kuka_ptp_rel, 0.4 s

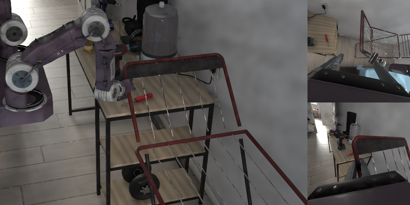R joints 6 50 130 119 67 -26, 474 -22 1042, 54 75 -39, 83 -38 41, 16. L joints 5 -13 97 19 74 166, 376 132 1354, 39 -29 -88, -17 -96 24, 110. Torso joints 771. Camera -30 -1735 2026, 29 81 -51, 95 -31 4

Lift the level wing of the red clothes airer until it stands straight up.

R: PTP_REL {A1 14.41, A2 2.01, A3 -0.32, A4 -11.01, A5 13.39, A6 8.24}
R: GRIP(0.0)
L: PTP_REL {A1 0.00, A2 0.03, A3 -0.12, A4 -0.01, A5 0.09, A6 0.03}
